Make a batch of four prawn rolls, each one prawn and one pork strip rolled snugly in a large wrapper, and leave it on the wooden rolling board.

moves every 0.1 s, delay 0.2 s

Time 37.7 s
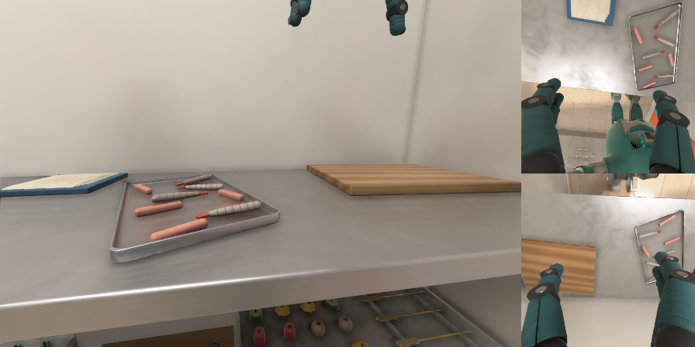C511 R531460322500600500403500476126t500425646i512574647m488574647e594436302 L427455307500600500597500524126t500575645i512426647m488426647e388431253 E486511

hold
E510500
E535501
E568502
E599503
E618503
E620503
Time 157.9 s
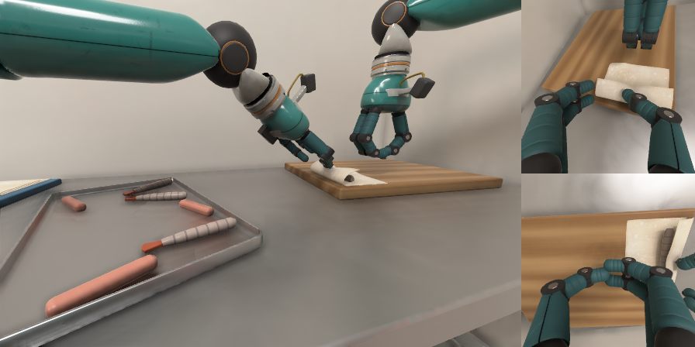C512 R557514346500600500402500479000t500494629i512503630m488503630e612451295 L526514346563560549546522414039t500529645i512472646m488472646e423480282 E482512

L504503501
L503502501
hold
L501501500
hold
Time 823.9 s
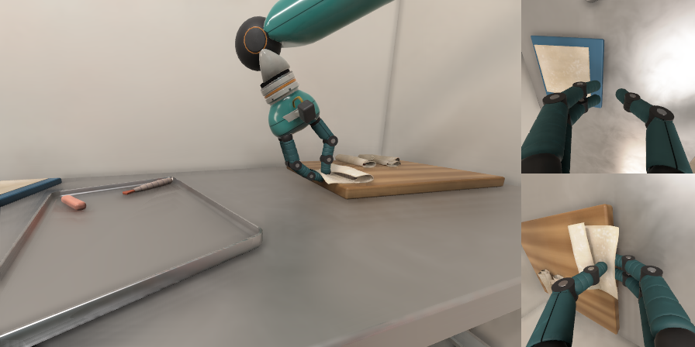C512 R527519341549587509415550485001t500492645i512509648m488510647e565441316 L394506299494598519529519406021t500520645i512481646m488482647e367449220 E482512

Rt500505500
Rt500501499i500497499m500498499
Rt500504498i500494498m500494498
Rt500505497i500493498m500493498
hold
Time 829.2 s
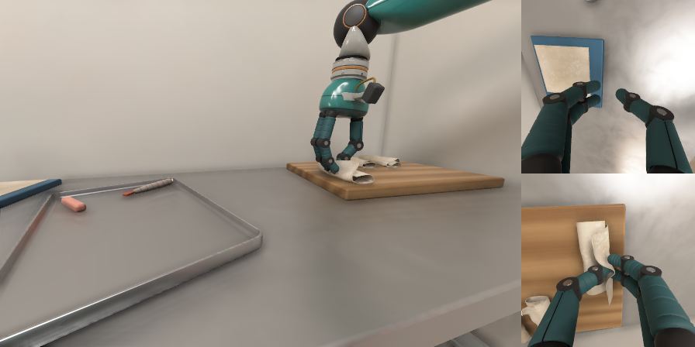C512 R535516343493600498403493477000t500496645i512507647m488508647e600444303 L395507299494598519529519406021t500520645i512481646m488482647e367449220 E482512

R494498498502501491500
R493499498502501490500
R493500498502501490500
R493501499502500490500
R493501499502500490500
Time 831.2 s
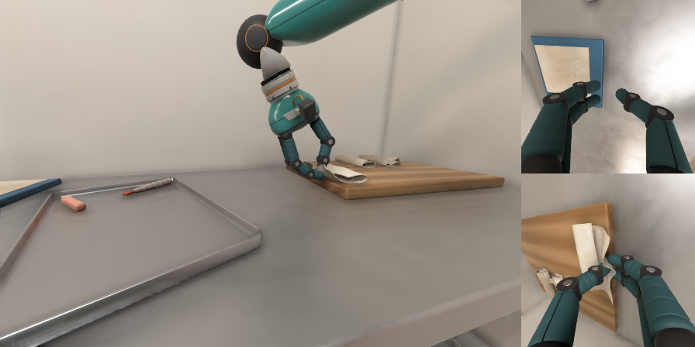C512 R527519342548588509414548483000t500496645i512507647m488508647e566442316 L394506299494598519529519406021t500520645i512481646m488482647e367449220 E482512

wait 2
R499500500
R498501500t500499499i500499499m500500499
R497501499t500490501i500507500m500507500
R497501499t500484501i500512500m500512500
R496500499t500484501i500512500m500512500
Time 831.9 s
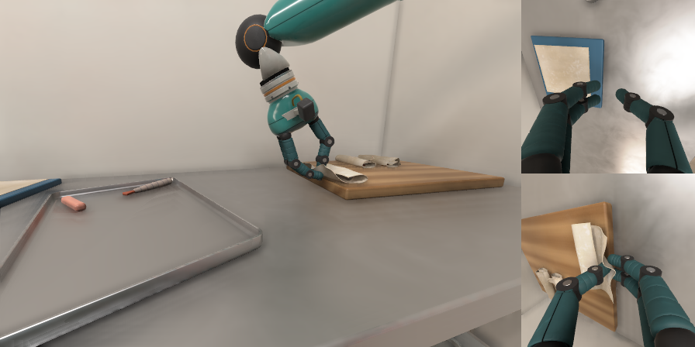C512 R526519342547588509414548483000t500494645i512508646m488509646e565442316 L394506299494598519529519406021t500520645i512481646m488482647e367449220 E482512

R495500498t500490500m500508500
R493499498500500501500t500496500
R492498499500500502500m500501500
R494495499499501504500
R497491499499500505500e506493497
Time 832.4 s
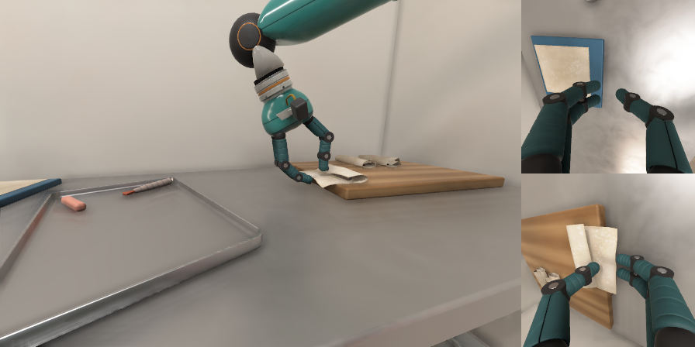C512 R523519341546588509413547483024t500479646i512520646m488520646e564442316 L394506299494598519529519406021t500520645i512481646m488482647e367449220 E482512

R500490500499500506500
R502490500499500507500
R505491500498500507500
R507492501498500508500
R508493502498500509500
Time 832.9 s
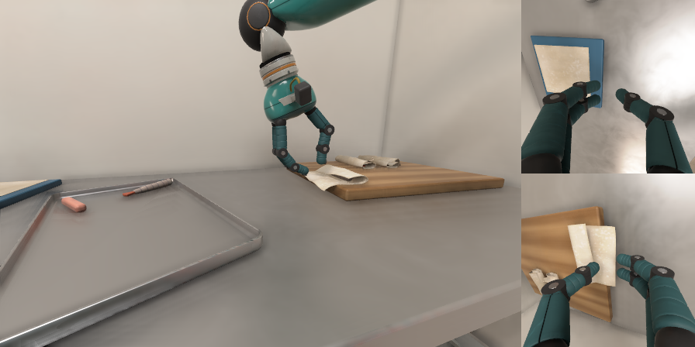C512 R523514341536593507409536482024t500479646i512520646m488520646e570439314 L394507299494598519529519406021t500520645i512481646m488482647e367449220 E482512

R510495502498500509500
R511497502498500509500
R512498502499500509500
R511499502499500508500
R510499502498500507500
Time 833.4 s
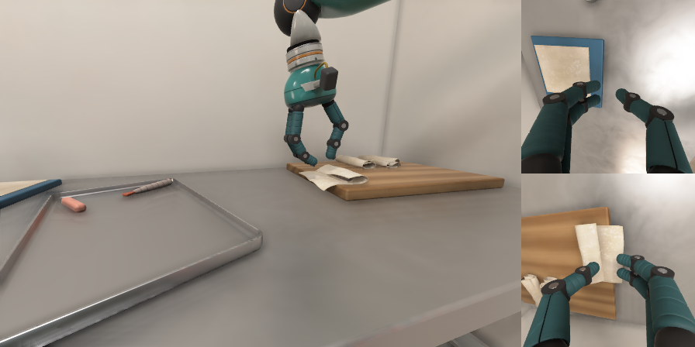C512 R528512342519598504404519481024t500479646i512520646m488520646e584440310 L394507299494598519529519406021t500520645i512481646m488482647e367449220 E482512

R508499502498500505500
R506500501499500504500
hold
hold
hold
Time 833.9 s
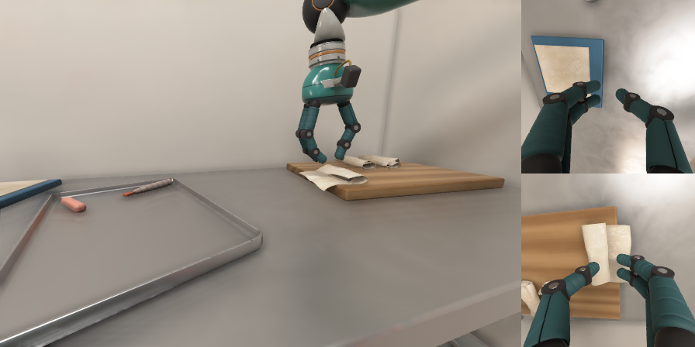C512 R532511342510600502402510481024t500479646i512520646m488520646e591441307 L395507299494598519529519406021t500520645i512481646m488482647e367449220 E482512

R502499501t500494500i500506500m500506500
R504499501500500501500
R506500501500500502500
R508501502499500503500
R508502502499500503500
R507502502500500503500
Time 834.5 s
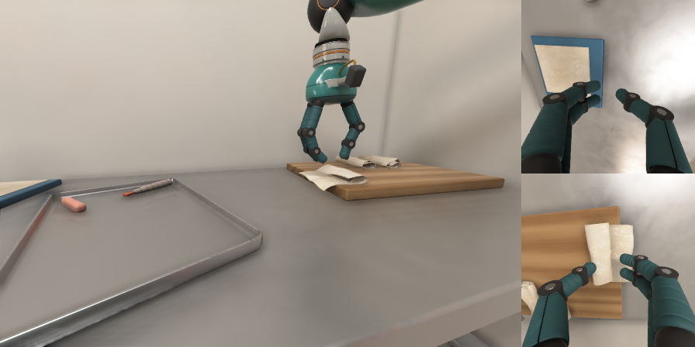C512 R534511343508600502402508481035t500473646i512525647m488526646e594442306 L395507299494598519529519406021t500520645i512481646m488482647e367449220 E482512

R506502502500499503500
R506503502499499503500
R506505501499499503500
R506507500
R504507500500500502500
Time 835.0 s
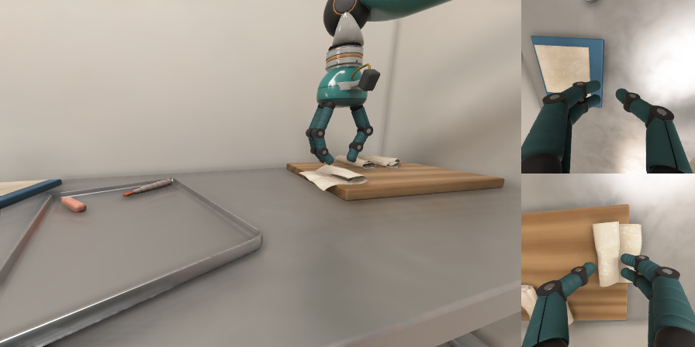C512 R537513344502600500402502480036t500473646i512526647m488526646e599444304 L394507299494598519529519406021t500520645i512481646m488482647e367449220 E482512

R502507501
R501507501
R501507500
R500506500
R500504501
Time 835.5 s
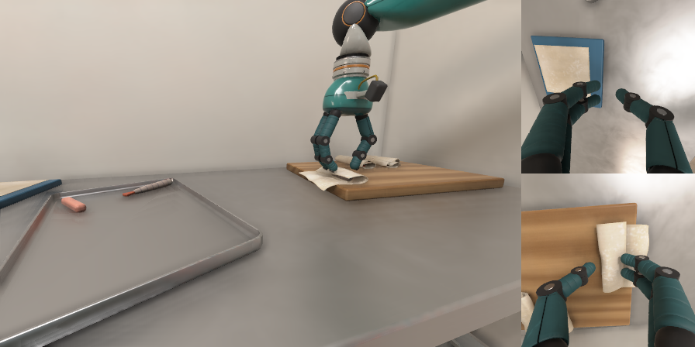C512 R539516344500600500402500480036t500473646i512526647m488526646e600445303 L394507299494598519529519406021t500520645i512481646m488482647e367449220 E482512

Re498497500
hold
hold
hold
hold
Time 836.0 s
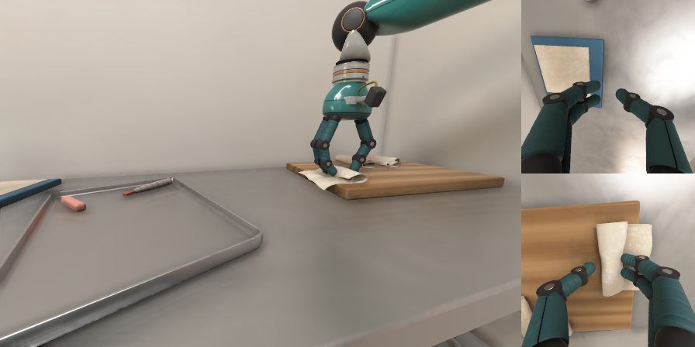C512 R539518344500600500402500480036t500473646i512526647m488526646e600445303 L394506299494598519529519406021t500520645i512481646m488482647e367449220 E482512

hold
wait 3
R499501499t500505500i500495500m500495500
R498501498
R498501498t500505500i500495500
R499501499t500501500i500499500m500499500
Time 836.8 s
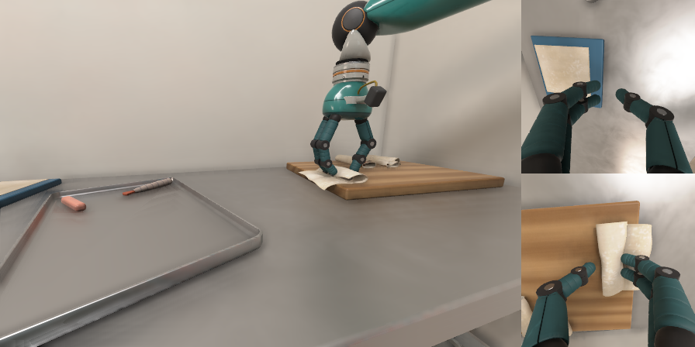C512 R539518344500600500402500480032t500475646i512524647m488524646e600445303 L394506299494598519529519406021t500520645i512481646m488482647e367449220 E482512

Rt500503499i500498500m500498500
R501501500t500502500i500498500m500497500
R502500500t500503499m500498499
R502500501m500499500
Rt500503499i500498499
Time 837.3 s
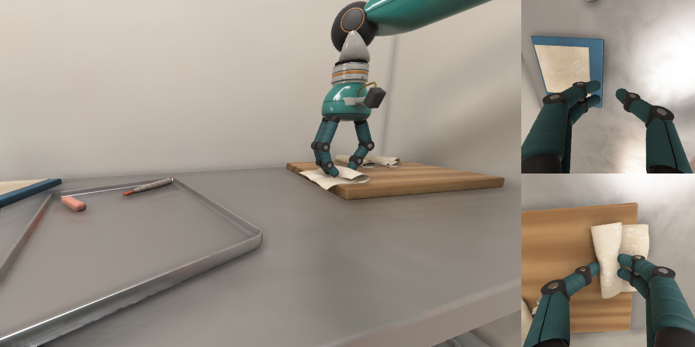C512 R538518344500600500402500480024t500479645i512521647m488520646e600445303 L394506299494598519529519406021t500520645i512481646m488482647e367449220 E482512

Rm500499500
hold
hold
Ri500498500
hold
R500500500500501500500
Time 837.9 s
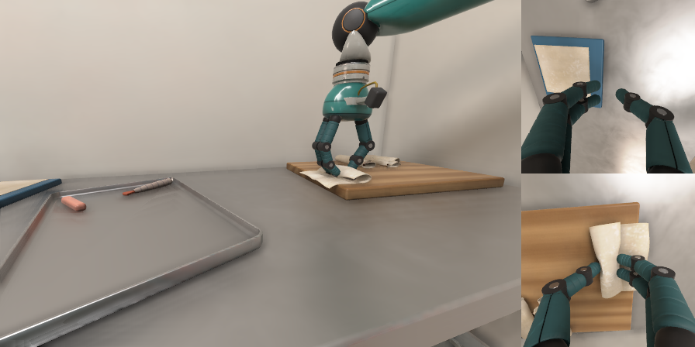C512 R539518344500600500402500480022t500481645i512520646m488520646e600445303 L394506299494598519529519406021t500520645i512481646m488482647e367449220 E482512

R501500500500502500500
R501501500500503500500
hold
R500501500500501500500
hold
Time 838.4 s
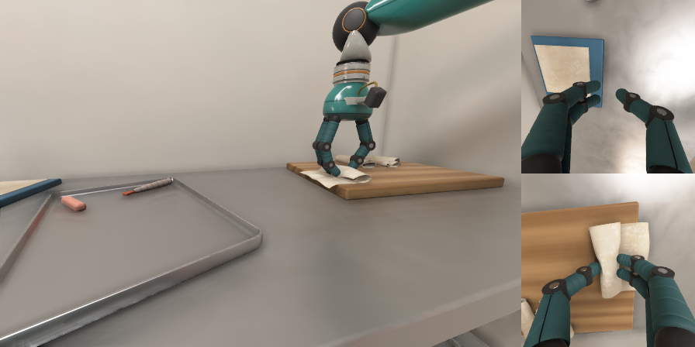C512 R539518344500600500402500483022t500481645i512520646m488520646e600445303 L394506299494598519529519406021t500520645i512481646m488482647e367449220 E482512

hold
Rt500501500
Rt500497500i500501500m500502500
Rt500493501i500505500m500506500
R501500499t500492500i500507500m500507500
hold
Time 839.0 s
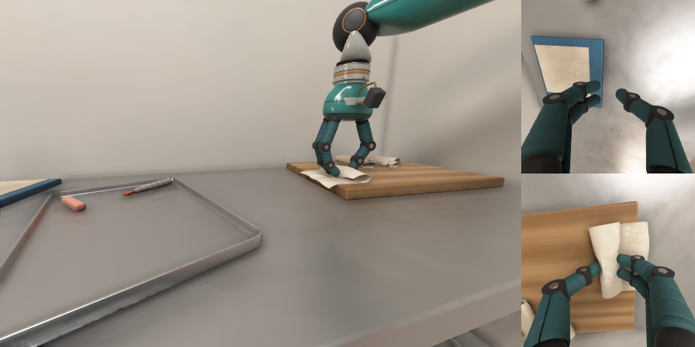C512 R539518344499600500401500483024t500480645i512520646m488520646e600445303 L394506299494598519529519406021t500520645i512481646m488482647e367449220 E482512

Rt500496500
hold
hold
R499500501
R499499501
R499497500
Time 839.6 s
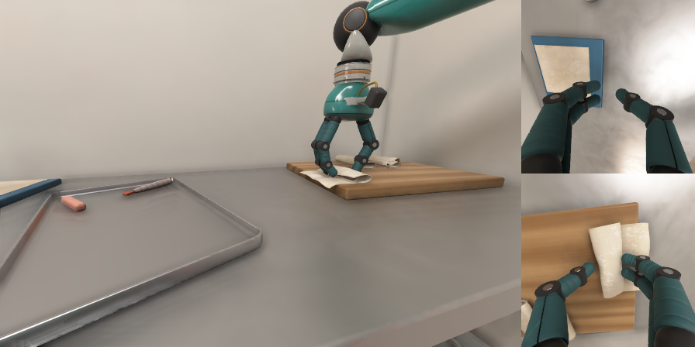C512 R539518344500600500401500483038t500472645i512527647m488527646e600445303 L394506299494598519529519406021t500520645i512481646m488482647e367449220 E482512

R499495500
R500494500500500499500
R499491499500500497500
R497489499501499495500
R494490499502499492500
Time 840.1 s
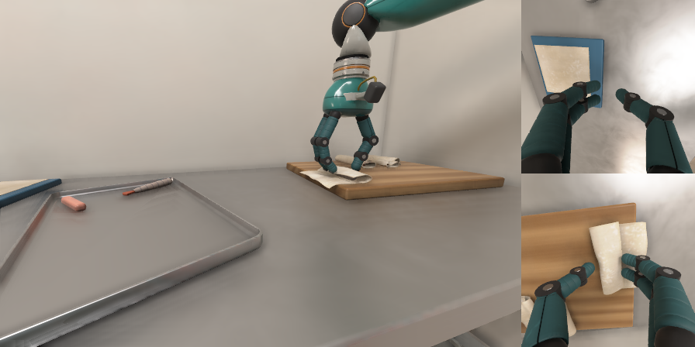C512 R539515344502600500401502483038t500472645i512527647m488527646e599444303 L395506299494598519529519406021t500520645i512481646m488482647e367449220 E482512

R493493498501499491500
R495496499
hold
hold
hold
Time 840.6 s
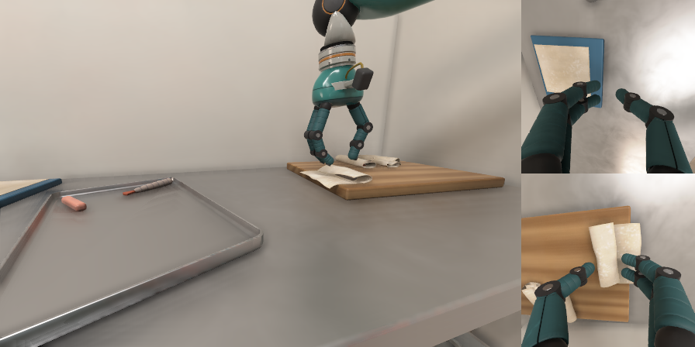C512 R537512343512599502402512482038t500472645i512527647m488527646e594442306 L395506299494598519529519406021t500520645i512481646m488482647e367449220 E482512

hold
R498501500501500499500t500506500i500495500m500496500
R497501500501500497500t500509500
R494500500501500496500t500504500i500495500m500496500
R491499500501500496500t500504500i500495500m500496500
R491499499501499495500t500503500i500495500m500496500
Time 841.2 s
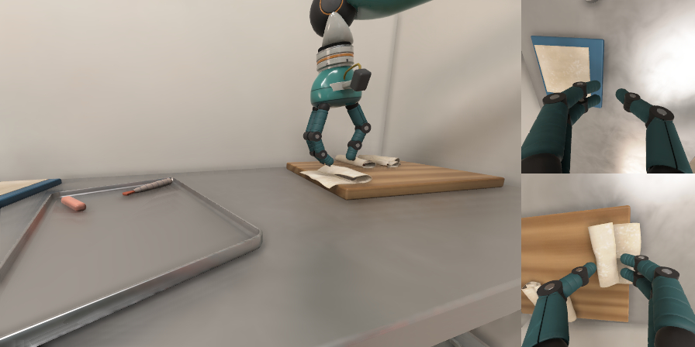C512 R536512343514599503403515482028t500478645i512523647m488524646e591441307 L394506299494598519529519406021t500520645i512481646m488482647e367449220 E482512

R491500499501499494500m500496500
R491501499501499494500i500499500m500499500e482495506
R491501499501500494500t500507497i500494498m500495498
R491501499501500494500t500502500i500499500m500499500
R492502499502499493500t500506498i500495499m500496499
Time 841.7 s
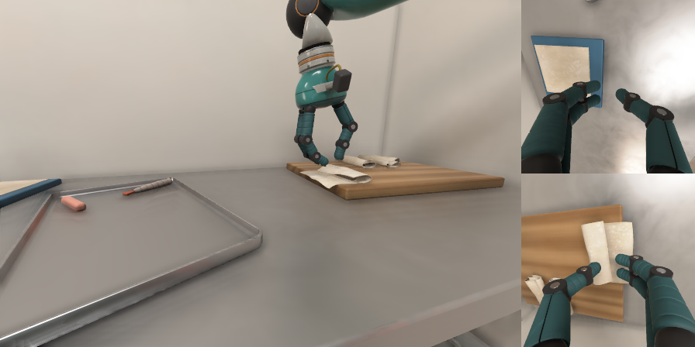C512 R531512343524597505405525481020t500481645i512518646m488519646e582440311 L394506299494598519529519406021t500520645i512481646m488482647e367449220 E482512

R493503499502499493500t500497502i500502501m500500501
R493504499501500493500m500500501
R493505498501500493500
R492505497502500494500
R493505498502500494500t500499500
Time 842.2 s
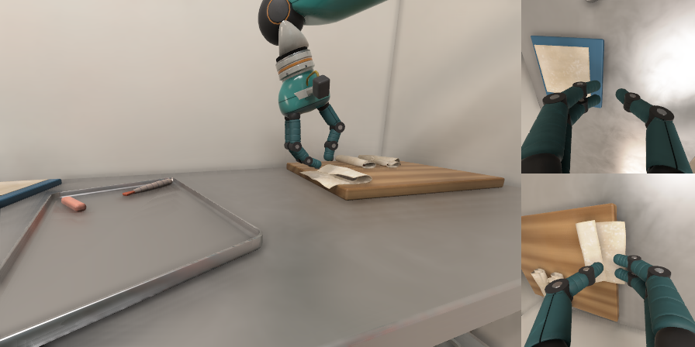C512 R527513342536593507409536481016t500484645i512516646m488517646e574440313 L394506299494598519529519406021t500520645i512481646m488482647e367449220 E482512

R494505499501499494500
R494506500501500494500
R494506500501500494500
R495506499501500495500
R497506499501500496500
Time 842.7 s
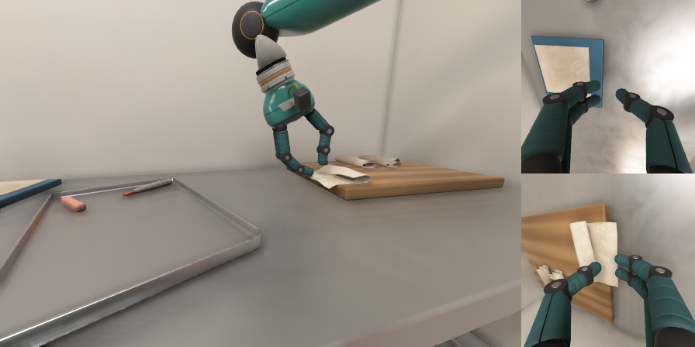C512 R523517342547587510414549482019t500482646i512517646m488518647e563441316 L394506299494598519529519406021t500520645i512481646m488482647e367449220 E482512

R498507499501500497500
R500508500501500497500
R502507501
R505506501e500500500
R507504501
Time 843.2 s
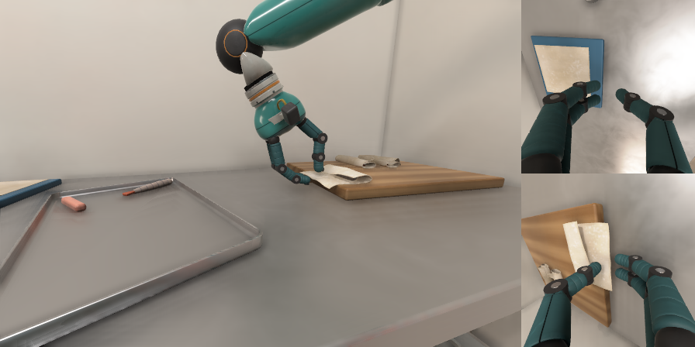C512 R523520341554584512418555483019t500482646i512517646m488518647e558444317 L394506299494598519529519406021t500520645i512481646m488482647e367449220 E482512

R507502501
R506500502
R504500501
hold
hold
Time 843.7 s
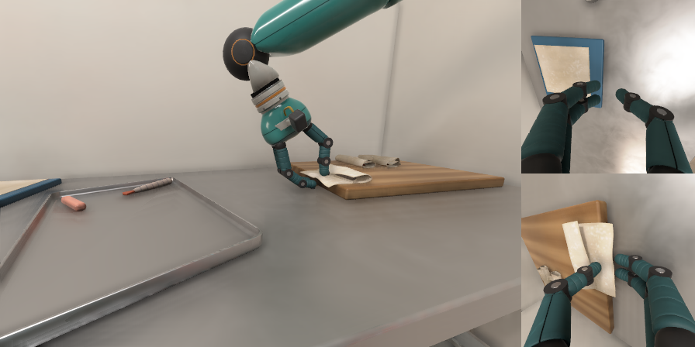C512 R526521342553584512418555483019t500482645i512517646m488518647e560443317 L394506299494598519529519406021t500520645i512481646m488482647e367449220 E482512

hold
R502500500
R504499501
R504498501
R503497500499500501500
R501497500499500503500
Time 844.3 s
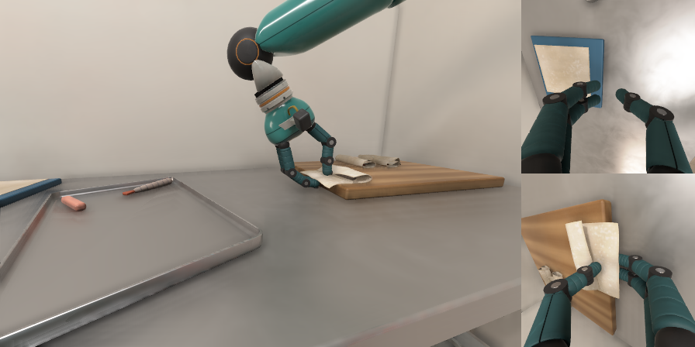C512 R527521342553584512418555483019t500482646i512517646m488518647e562443316 L394506299494598519529519406021t500520645i512481646m488482647e367449220 E482512

R500498500500500504500
R500498500500500503500
R500498500499500502500
hold
hold
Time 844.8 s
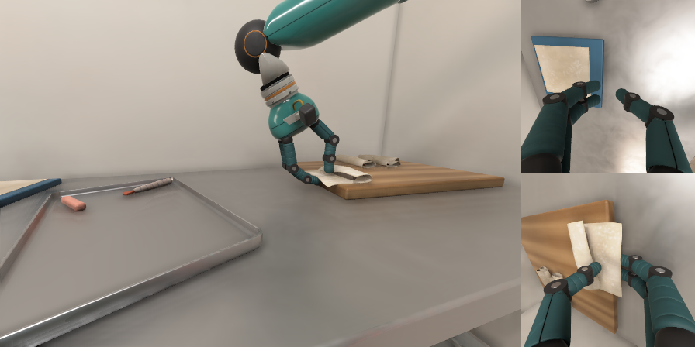C512 R527520342549586511415550482019t500482646i512517646m488518647e565442316 L394506299494598519529519406021t500520645i512481646m488482647e367449220 E482512

hold
Rt500503500i500497500m500497500
Rt500505500i500495500m500495500
Rt500505500m500495500
Rt500505500i500495500m500495500
Rt500505500i500495500m500495500
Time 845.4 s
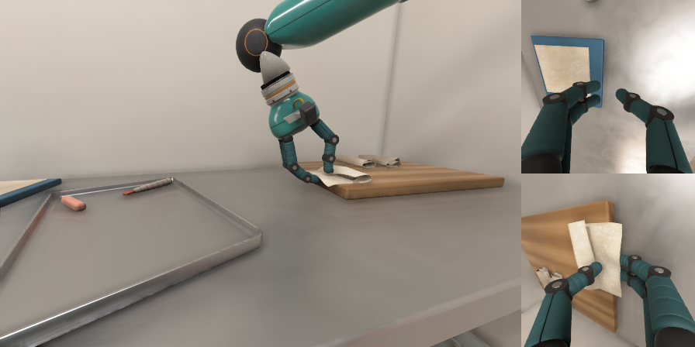C512 R527520342549587510415550482014t500484646i512515647m488516647e566442316 L394506299494598519529519406021t500520645i512481646m488482647e367449220 E482512

Rt500505500i500495500m500495500
Rt500505500i500495500m500495500
Rt500505500i500500499m500500499
Rt500505500i500500499m500501499
Rt500505500
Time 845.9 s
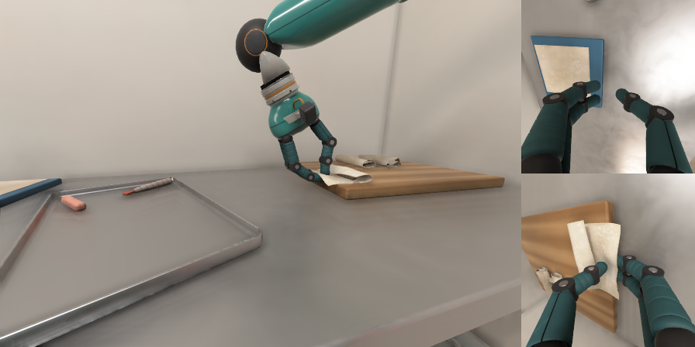C512 R527520342549587510415550482002t500491646i512510647m488510647e565442316 L394506299494598519529519406021t500520645i512481646m488482647e367449220 E482512

Rt500502500m500499500
R500500500t500504498i500496499m500495499
Rt500505496i500494498m500493498
Rt500505497
hold
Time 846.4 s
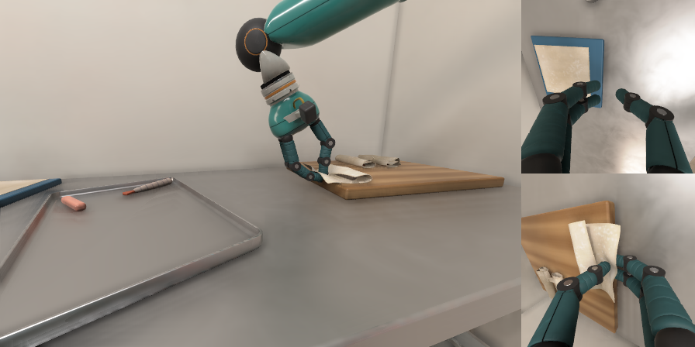C512 R527520342549587510415550482000t500496645i512509646m488510647e565442316 L394506299494598519529519406021t500520645i512481646m488482647e367449220 E482512

Ri500496499
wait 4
R501499500
R501497499500500501500
R501495500500500503500
R502494500499500504500
R503493501498500506500
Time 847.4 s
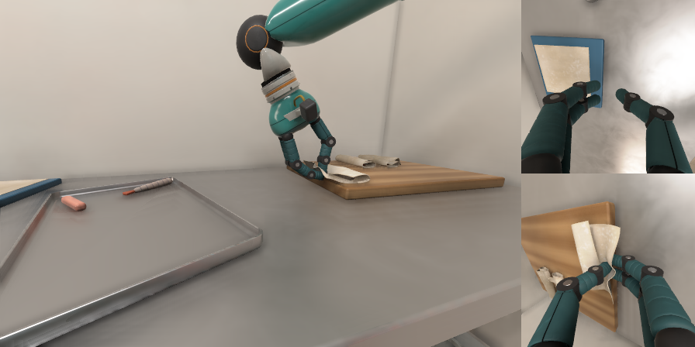C512 R527519342548587510415549482000t500497644i512508646m488509646e566442316 L394506299494598519529519406021t500520645i512481646m488482647e367449220 E482512

R504493501498500509500
R504495501498499510500
R505497501498499511500
R506498501498500511500
R506497501497500511500
